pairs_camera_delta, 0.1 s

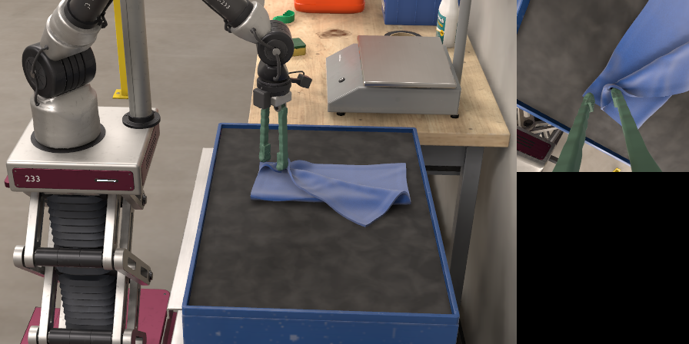R 32 -29 1820, 0 86 50, 70 36 -62, 34. Camera 1889, 0 -86 -51

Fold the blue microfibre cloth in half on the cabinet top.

position x=+10 y=-19 z=-23 rotation rx=+0.2 ry=+2.4 rz=+0.8
